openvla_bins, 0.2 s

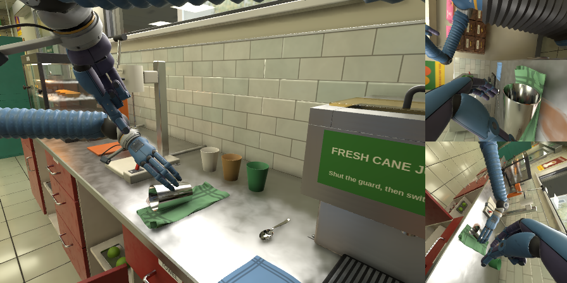R -161 -33 444, 38 83 41, -41 -25 88, 10, tips 17 24 144, 15 64 142, 6 35 81, -9 32 71. L -137 118 745, 62 71 34, -42 -7 91, 108, tips 15 20 141, 23 -103 142, 6 -103 142, -11 -103 137. Camera 1301, 1 -96 -27

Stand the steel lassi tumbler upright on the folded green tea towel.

128 128 128 128 128 128 20 128 128 128 128 128 128 128 128 128 128 128 128 127 142 131 129 126 124 237 128 128 128 128 128 128 128 128 128 128 128 128
